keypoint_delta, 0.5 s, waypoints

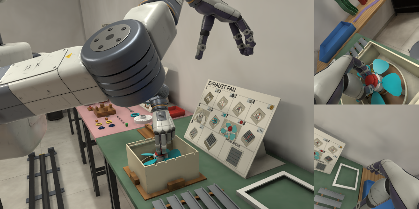R 154 86 677, 0 100 0, 98 0 17, 96, tips 15 -12 123, 21 106 124, 4 106 125, -13 107 122, -28 104 102. L -23 444 895, 0 100 0, -10 0 99, 20, tips 16 -28 124, 24 -64 126, 6 -62 125, -10 -43 56, -22 -42 51. Base. Camera 1346, -2 29 96, 100 8 0

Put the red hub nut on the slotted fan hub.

R500500500t500500500 L497501499528501473476501527t500486497i499509497m500506498r500501500l500500500 B500500500
